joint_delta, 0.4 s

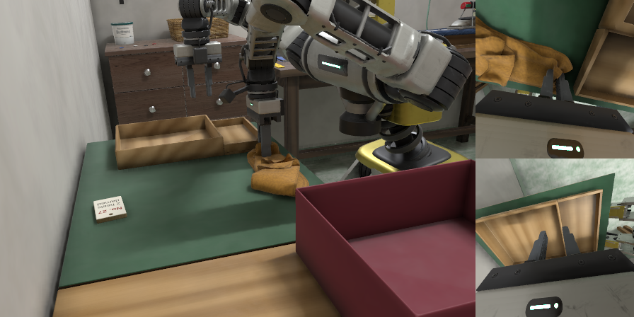R joints 140 64 -120 123 -64 93 -32, 334 -260 117, 0 0 -100, -100 7 0, 30. L joints 122 -2 -107 115 115 -67 100, 250 -45 15, 1 8 -100, -11 -99 -8, 8. Torso joints 225. Base. Camera 586 796 350, -29 -89 -36, -94 33 -5

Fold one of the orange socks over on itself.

R501499501498502502499500 L507506498506505510497499 T499 B500500500
